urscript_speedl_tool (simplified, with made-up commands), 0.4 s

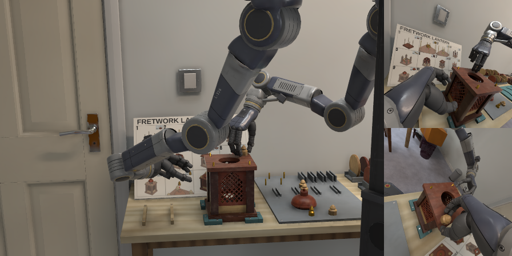R 158 398 1470, 0 100 1, -76 1 -65, 34, tips 15 23 124, 24 71 125, 6 71 126, -10 40 66, -22 40 59. L -26 437 1369, 86 49 14, 3 22 -98, 51, tips 15 -14 125, 24 -80 126, 6 -80 126, -10 -40 66, -21 -39 59. Base. Camera 581, -1 21 98, 100 3 0

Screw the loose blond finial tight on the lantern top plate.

right: speedl(in_tool([0.002, 0.003, -0.002, -0.01, 0.01, -0.63]), a=5)
right: rq_move(164)
right: set_thumb([0.000, 0.000, 0.000])
right: set_index([0.000, 0.000, 0.000])
right: set_middle([0.000, 0.000, 0.000])
right: set_ring([0.000, 0.000, 0.000])
right: set_little([0.000, 0.000, 0.000])
left: speedl(in_tool([0.000, 0.000, 0.000, 0.00, 0.00, 0.00]), a=5)
left: rq_move(119)
left: set_thumb([0.000, 0.000, 0.000])
left: set_index([0.000, 0.000, 0.000])
left: set_middle([0.000, 0.000, 0.000])
left: set_ring([0.000, 0.000, 0.000])
left: set_little([0.000, 0.000, 0.000])
set_base([0.000, 0.000, 0.000])
